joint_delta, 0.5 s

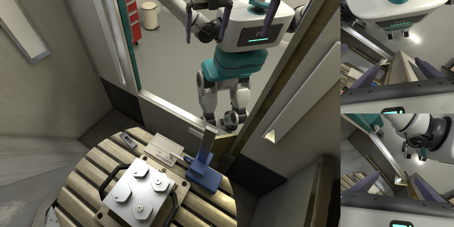R joints 17 130 33 112 -30 112 -139, 219 -301 340, 0 0 -100, 0 100 0, 128. L joints 139 1 -79 68 -45 114 -98, 302 -37 380, 0 0 -100, 0 100 0, 128. Torso joints 304. Camera 865 -552 732, -60 9 -80, 18 98 -2

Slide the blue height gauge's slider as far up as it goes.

R497509504484505508494500 L507494501480502511492500 T466
